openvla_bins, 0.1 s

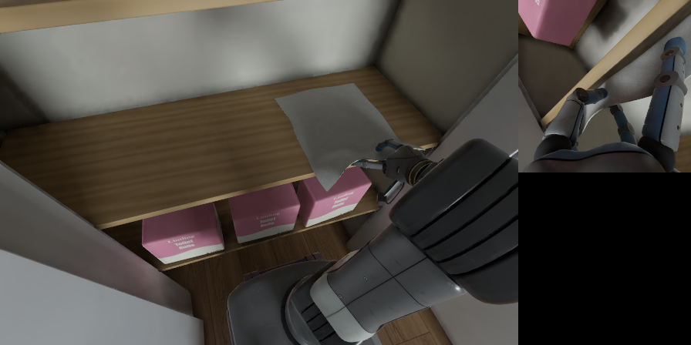R 302 -48 598, -14 -37 92, -15 -91 -39, 0, tips 0 -4 121, 91 0 113, 0 10 123, -60 0 123. Camera 1338, 0 -57 -82

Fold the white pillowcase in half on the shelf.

127 125 128 121 131 126 0 128 128 128 128 128 128 128 128 128 128 128 128
